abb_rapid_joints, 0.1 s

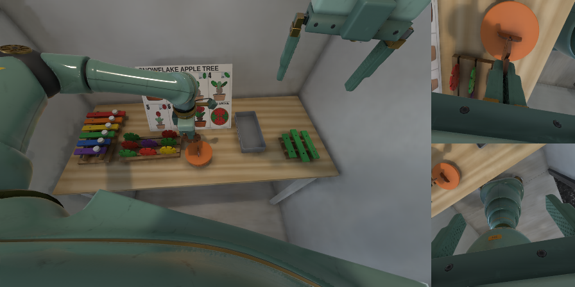R joints 128 28 -97 102 -97 113 -144, 401 -96 471, 0 0 -100, 0 -100 0, 110. L joints 88 44 -103 111 105 -90 24, 417 191 171, 0 1 -100, -95 -31 0, 4. Torso joints 394. Base. Camera 115 17 637, 52 14 -84, 25 -97 0
T_ROB_R: MoveAbsJ [128.0,28.0,-97.0,102.2,-96.9,113.4,-144.2], vmax, fine, tool0;
T_ROB_R: g_MoveTo 110.0;
T_ROB_L: MoveAbsJ [87.9,43.9,-103.3,110.8,105.4,-90.2,23.5], vmax, fine, tool0;
T_ROB_L: g_MoveTo 3.5;
Set_torso [393.8];
Set_base [0.0,0.0,0.0];

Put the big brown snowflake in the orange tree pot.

T_ROB_R: MoveAbsJ [128.0,27.9,-97.0,102.2,-96.9,113.4,-144.2], vmax, fine, tool0;
T_ROB_L: MoveAbsJ [85.4,40.8,-103.4,109.3,102.3,-88.2,24.6], vmax, fine, tool0;
T_ROB_L: g_MoveTo 0.1;
Set_base [0.1,-0.1,0.0];
